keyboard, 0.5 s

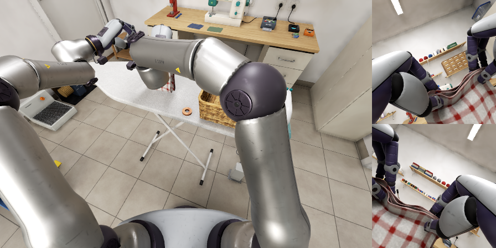R -92 289 617, 2 60 80, 8 -80 60, 2, tips 17 40 138, 23 58 139, 5 58 139, -12 52 133. L -195 286 641, 59 59 56, -30 80 -52, 0, tips 17 -39 137, 23 -56 138, 6 -56 139, -12 -53 134. Camera 1436, 0 79 61, 100 0 0

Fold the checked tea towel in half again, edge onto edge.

R> d24 r25 w78 i2 q2 x2 L> d22 r25 w71 i1 q2 l1 x1
